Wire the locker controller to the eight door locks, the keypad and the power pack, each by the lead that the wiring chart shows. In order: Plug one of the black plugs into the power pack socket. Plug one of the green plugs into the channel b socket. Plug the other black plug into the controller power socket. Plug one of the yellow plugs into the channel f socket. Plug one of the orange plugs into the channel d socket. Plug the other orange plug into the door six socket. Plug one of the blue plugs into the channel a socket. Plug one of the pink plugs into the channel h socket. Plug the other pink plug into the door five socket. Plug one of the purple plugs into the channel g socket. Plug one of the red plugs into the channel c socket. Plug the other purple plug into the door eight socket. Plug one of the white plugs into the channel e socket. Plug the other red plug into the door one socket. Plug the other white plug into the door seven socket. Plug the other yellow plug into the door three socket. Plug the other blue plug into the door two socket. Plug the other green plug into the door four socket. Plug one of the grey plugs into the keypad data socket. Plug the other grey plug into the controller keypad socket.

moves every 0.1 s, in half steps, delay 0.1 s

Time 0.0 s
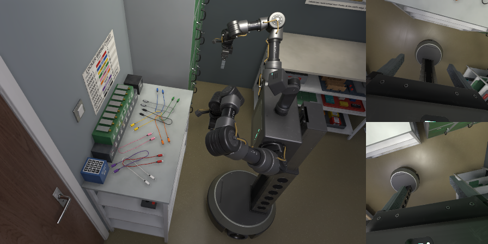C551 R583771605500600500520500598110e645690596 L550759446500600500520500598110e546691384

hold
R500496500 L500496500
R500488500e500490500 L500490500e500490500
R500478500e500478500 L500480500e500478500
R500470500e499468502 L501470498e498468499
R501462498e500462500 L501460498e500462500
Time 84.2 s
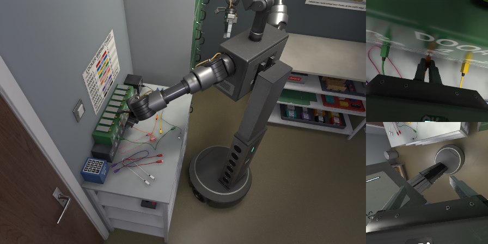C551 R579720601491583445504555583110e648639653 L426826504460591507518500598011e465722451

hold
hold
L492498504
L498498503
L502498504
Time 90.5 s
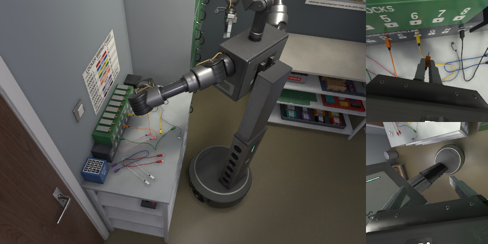C551 R579721601491583445504555583110e648639653 L447808528463591520546499589011e461718458

L451494499497466501500
L465504503500484500500
L476508503500494500500e497498512
L489506502
hold
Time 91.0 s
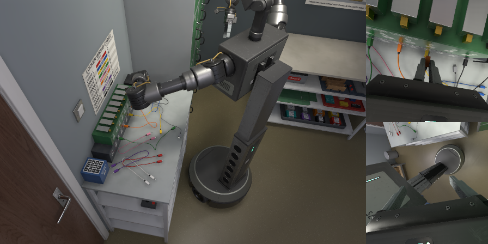C551 R579721602491583445504555583110e648639653 L435805528458591507518500598011e458718465

L502500501
hold
hold
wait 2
L498498499501500503500
L496498499501500506500
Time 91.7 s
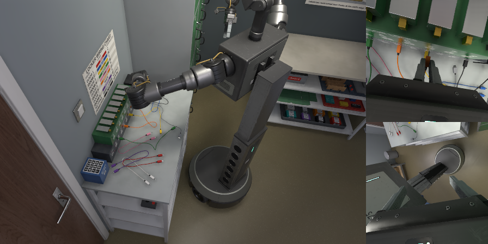C551 R579721602491583445504555583110e648639653 L435806528458591508518500598011e458718466

L491500499501500506500
L487500501
L481500504
L477498506
L476500503
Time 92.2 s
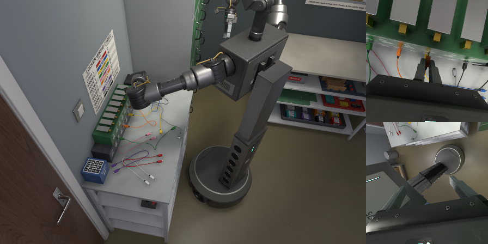C551 R579720601491583445504555583110e648639653 L432805528456589508518500598011e458718465

L476500503
L479500503
L484500502
L492500502
L500500500
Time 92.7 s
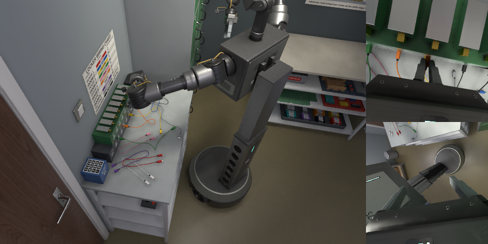C551 R580720601491583445504555583110e648639653 L430805529457590508518500598011e458718466

L503500499
L506500499
hold
hold
L507500500500500500515
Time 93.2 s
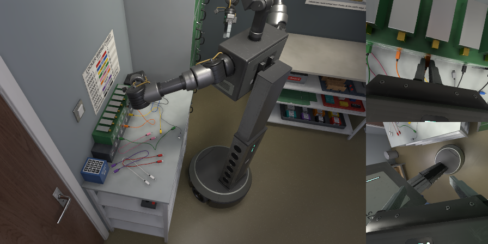C551 R579721602491583445504555583110e648639653 L430805529455589508518500598011e458718466

hold
hold
L503498499
hold
hold
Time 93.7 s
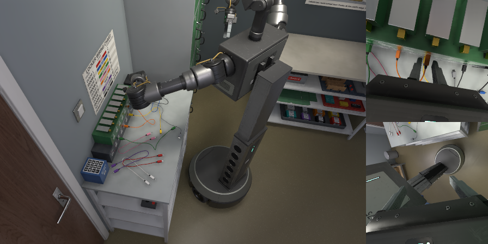C551 R579721602491583445504555583110e648639653 L431805529455589508518500598026e458718466

L503492502
L511476502498502499500
L523470513499510497500
L533476529501518498500
L542492552500530500500
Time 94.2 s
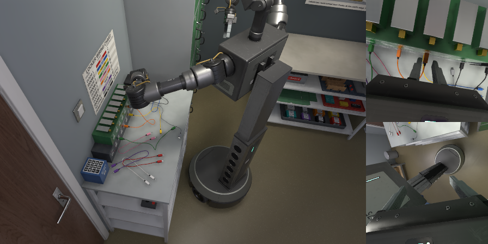C551 R579721602491583445504555583110e648639653 L433802530456589509521500598026e458717466

L553514573499542497500e494512534
L556528585498552496500
L555532594498556496500
L557534595498558496500
L558534593499560497500
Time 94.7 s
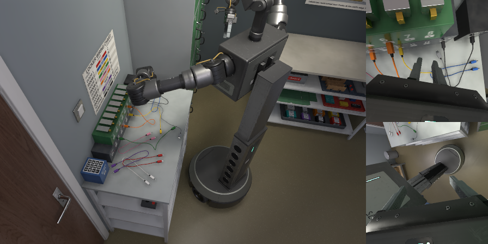C551 R579721602491583445504555583110e648639653 L447805549465591524558500582026e457721475

L556536592498560499500e502526559
L556534592498560499500e504522567
L554532593497560498500e506520574
L556534590497558498500e510520579
L559534589498558499500
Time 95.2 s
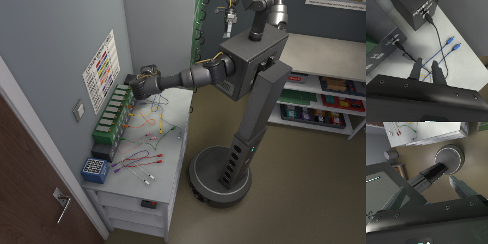C551 R579720601491583445504555583110e648639653 L462815575485592536593501538026e458728493

L557530588498556499500
L550528581498548499500
L538528566497538501500
L529526548499528502500
L517522528500516500500
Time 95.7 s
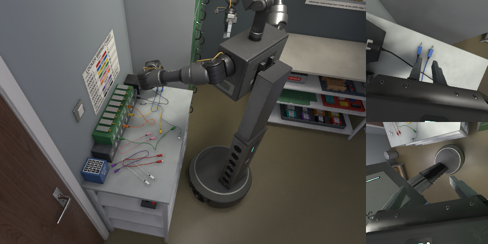C551 R579721602491583445504555583110e648639653 L476823597503593537600500491026e464733516

L509516511500508500500
L503506502
hold
hold
hold
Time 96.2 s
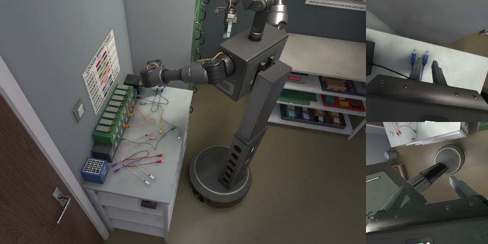C551 R579721601491583445504555583110e648639653 L478827601506593536599500483026e466735521

hold
hold
hold
L498516499506502499500
L496534499508504498500
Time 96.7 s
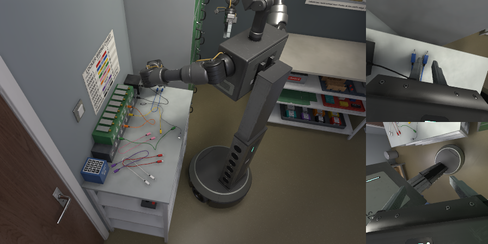C551 R579721602491583445504555583110e648639653 L478827601506593537598500483026e466735520

L496542499508504498500e507522493
L496538502
L500530500503500499500
L503516499503500499474
hold
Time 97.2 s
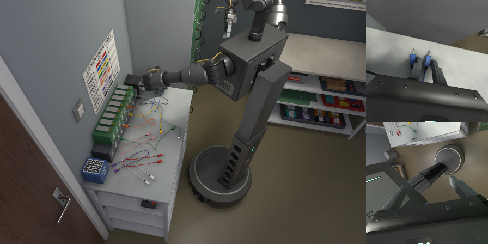C551 R579721602491583445504555583110e648639653 L478837601508591541598500481026e468741519

hold
hold
L500502500
hold
L500498500
L503482499
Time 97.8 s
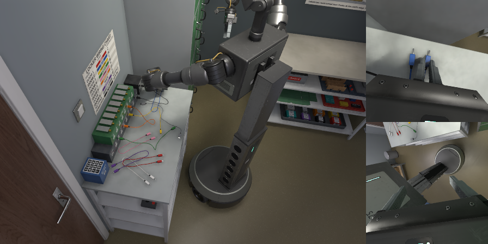C551 R579721602491583445504555583110e648639653 L478837601508590542598500481011e469741519

L508464498
L530458494500504500500
L556462484500506500500
L586468464500510500500e488490478
L607474443498514499500
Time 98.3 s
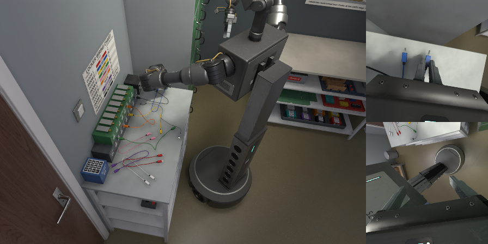C551 R579721602491583445504555583110e648639653 L487828598509590542597500478011e466738516

L612478421498514499500
L604480401500512500500
L584482383500506500500e490506428
L560484372498496499500e490502414
L541482362499488497500e493500390
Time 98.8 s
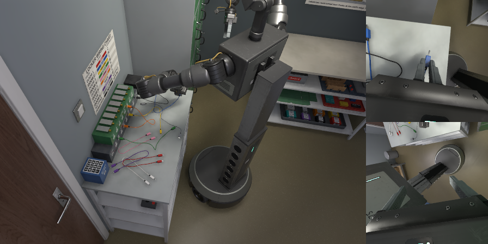C551 R579721602491583445504555583110e648639653 L513822573512591540595501469011e463739502

L519482359501482498500e502496367
L493486359500474500500e507484344
L473490360500466500500e521468330
L456490363500460500500
L444488367500458500500
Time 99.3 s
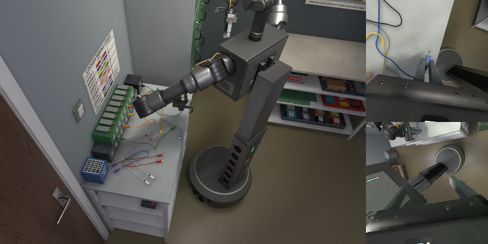C551 R579720602491583445504555583110e648639653 L513818535503591542600500493011e464735465

L435490373502456501500
L426490379502454501500
L416494387500454500500
L408496392500452500500
L405498397499450502500
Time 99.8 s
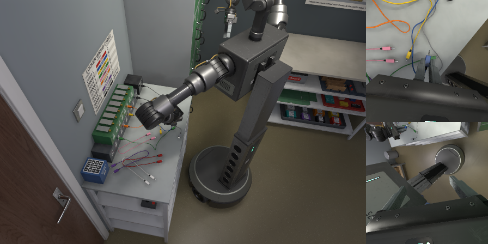C551 R579720601491583445504555583110e648639653 L493815502486591540594499535011e474714432

L404496398499450502500
L409500399500448500500
L411506396500446500500
L415512396499446502500
L416514394499444502500
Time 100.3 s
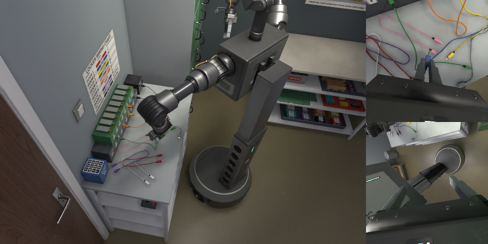C551 R579721601491583445504555583110e648639653 L468816474468591528566500575011e479697425

L417514397500446500500e509490489
L416512402500450500500
L424510416499456502500
L433510439497466501500
L441512485498478499500
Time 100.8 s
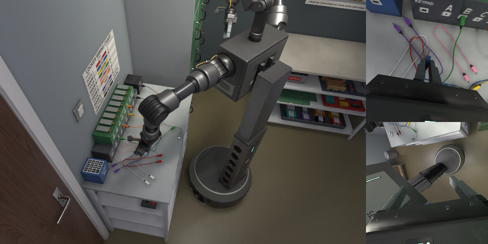C551 R579720601491583445504555583110e648639653 L446819448459590511526500597011e480695423

L446512527500488500500
L445516565
L444518585
L444518574
L451516549
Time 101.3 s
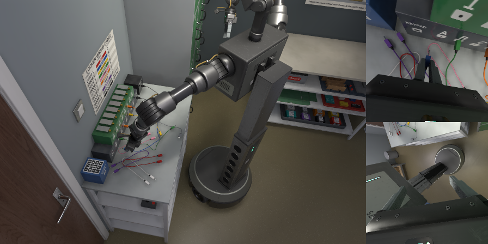C551 R579721602491583445504555583110e648639653 L431824461458591508518500598011e476703428

L466512526
L481508511
L492502504
hold
hold
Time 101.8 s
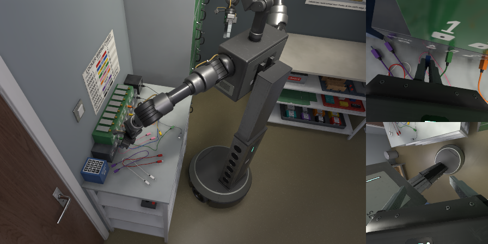C551 R579721601491583445504555583110e648639653 L424826466458591508518500598011e473710432

hold
hold
hold
hold
hold
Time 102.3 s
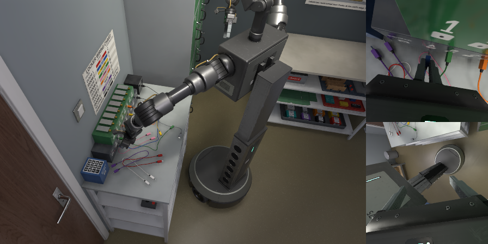C551 R579721602491583445504555583110e648639653 L424826466458591508519500598011e473709432

L496498502
L492498504
L487498506
L485498505
L481500504
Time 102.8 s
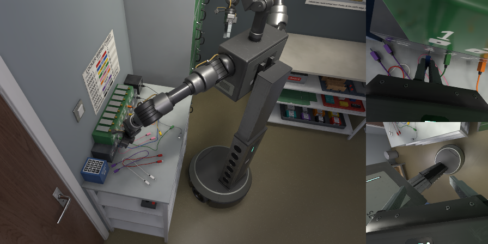C551 R579721602491583445504555583110e648639653 L422826467458591508518500598011e473710433

L475500505
L474500507
L474502507
L475502505501498503500
hold
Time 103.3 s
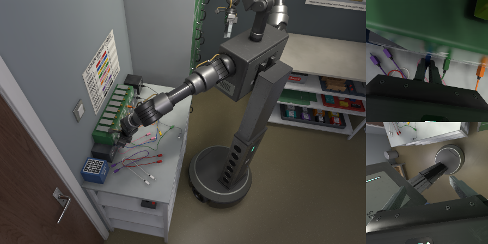C551 R580720601491583445503555583110e648639653 L419826467460591508518500598011e472712434

L487500501
L494500498
L498500499
L500500500
L502500501
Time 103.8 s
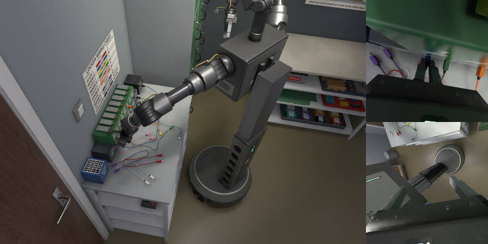C551 R579721602491583445504555583110e648639653 L419826467459591508518500598011e472711434

hold
hold
hold
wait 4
L503500499500500500515
hold
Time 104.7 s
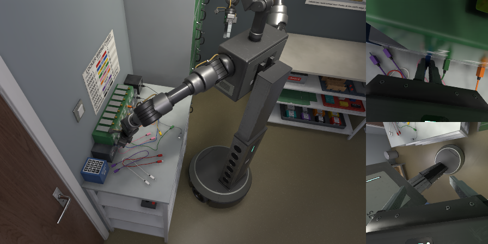C551 R579721602491583445504555583110e648639653 L419826467458591507518500598011e472711434

hold
L500498500
L504488501500502500500
L511472502500506500500
L523458508500520500500
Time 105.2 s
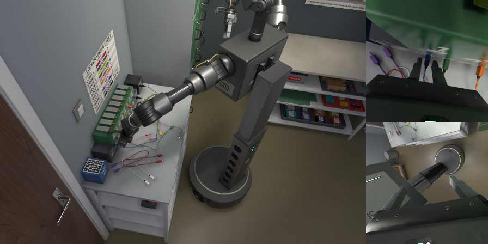C551 R579721602491583445504555583110e648639653 L420825467458591508518500598026e473710433

L540448519500542500500
L551444529500566500500
L554442538500584500500
L552440541500594500500
L551438543501596498500
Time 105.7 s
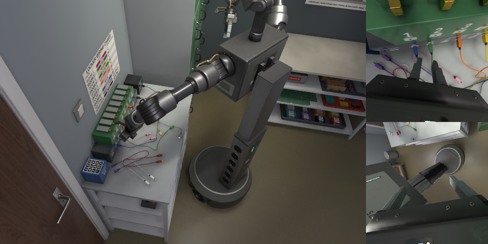C551 R579721601491583445504555583110e648639653 L430811473466591525561501579026e478698426

L551440543501598498500
L552446541501598498500
L552458541501598498500
L553472542501596498500
L552488544500596500500
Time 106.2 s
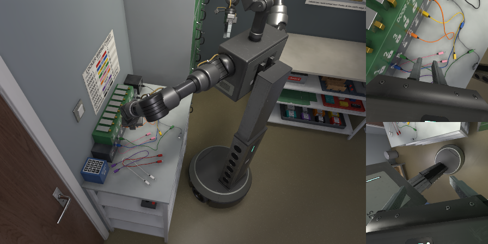C551 R579721601491583445504555583110e648639653 L444797484499591542600501501026e480690424

L550504545498596499500
L543530543499590497500
L538558537499576497500e455580564
L527582528500556500500
L517598521500536500500
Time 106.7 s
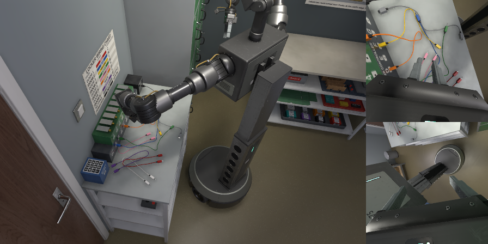C551 R579720602491583445504555583110e648639653 L457801495531591529569500427026e471706435

L514602507498518499500
L508584503
L504558501
L503536499
L501516498
